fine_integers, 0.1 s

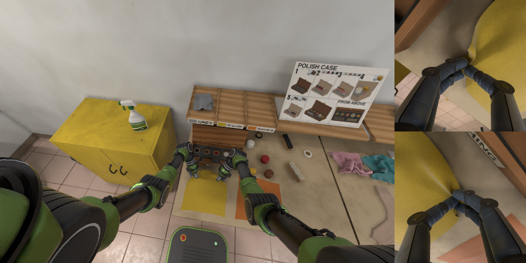R 490 -99 819, 0 0 -100, 70 -71 0, 0, tips 0 -13 143, 12 -3 145, -12 -4 144. L 489 96 817, 0 0 -100, -71 -70 0, 0, tips 0 15 144, 12 3 145, -12 1 145. Base. Camera 108 11 1811, 59 9 -80, 14 -99 0
48965,-9863,81853,-29058,-11932,-45,0,0,-1292,14335,1151,-321,14532,-1152,-403,14396,48877,9579,81699,28968,-12115,-14,0,0,1527,14396,1152,299,14514,-1151,113,14494,0,0,0

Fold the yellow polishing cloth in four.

48800,-9902,83157,-29074,-11937,-163,0,0,-743,14139,1151,-931,14222,-1151,-674,14271,48813,9548,83001,29001,-12136,111,0,0,798,14171,1151,845,14266,-1152,619,14259,2,7,1
